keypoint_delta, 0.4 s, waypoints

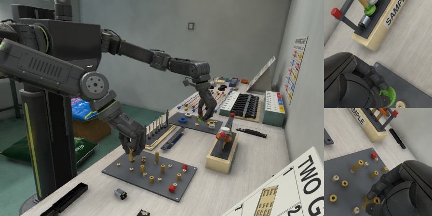R -67 307 513, 0 100 0, 99 0 -10, 4, tips 13 30 104, 20 46 105, 6 48 106, -8 34 50, -18 34 45. L 193 322 849, -16 97 19, -69 -25 68, 5, tips 13 -30 105, 20 -47 106, 6 -48 105, -8 -35 50, -18 -34 46. Base. Camera 377, 2 33 95, 100 -6 0

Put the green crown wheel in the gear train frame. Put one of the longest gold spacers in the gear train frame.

R500498500505501500496501501t500506498i499498499m499496498r500501499l500500500 L500498500504502497497499504t500492497i499504499m500504498r500500500l500500500 B500500500
